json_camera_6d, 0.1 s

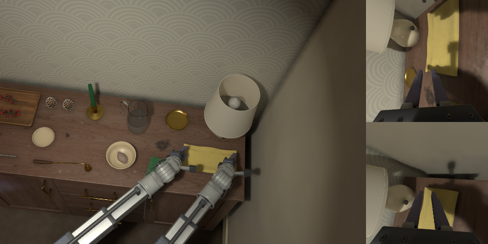R 217 156 1668, 32 -25 92, -3 96 27, 22. L 8 126 1657, 31 -25 92, -3 96 27, 22. Camera 1599, 11 -44 -89
{"right": {"position": [0.217, 0.156, 1.668], "rotation": [0.948, 0.109, -0.298, -0.027, 0.963, 0.267], "gripper": 0.022}, "left": {"position": [0.008, 0.126, 1.657], "rotation": [0.950, 0.107, -0.293, -0.025, 0.963, 0.269], "gripper": 0.022}}

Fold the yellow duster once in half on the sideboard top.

{"right": {"position": [0.210, 0.180, 1.647], "rotation": [0.896, 0.083, -0.436, 0.017, 0.975, 0.220], "gripper": 0.025}, "left": {"position": [0.000, 0.150, 1.636], "rotation": [0.899, 0.077, -0.432, 0.019, 0.977, 0.214], "gripper": 0.022}}
